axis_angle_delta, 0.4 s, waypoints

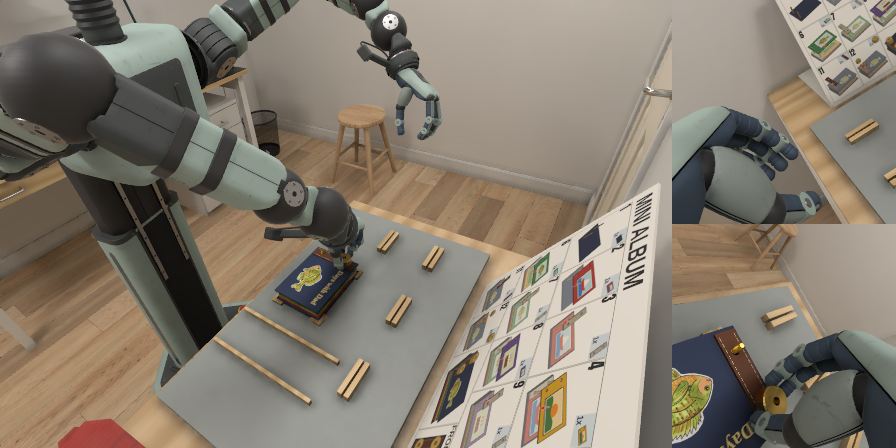R 482 -28 55, 0 0 -100, -12 99 0, 21, tips 13 22 104, 20 54 105, 5 56 106, -8 34 55. L 533 210 193, -7 -42 -91, -99 16 0, 30, tips 13 -18 104, 18 -61 105, 3 -61 105, -11 -61 102. Base. Camera 709 -464 534, -37 68 -63, 91 42 -8

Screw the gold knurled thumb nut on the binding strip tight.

right position: 0.0 0.0 -0.2; rotation: 0.00 0.01 -1.00 20.2; gripper: 0.1; thumb: 0.3 3.0 -1.1; index: -0.2 -1.2 -0.4; middle: -0.1 -1.4 -0.6; ring: 0.0 0.0 -0.3
left position: 0.0 0.0 0.0; gripper: 3.0; thumb: 0.0 0.0 0.0; index: 0.0 0.0 0.0; middle: 0.0 0.0 0.0; ring: 0.0 0.0 0.0
base: 0.0 0.0 0.0
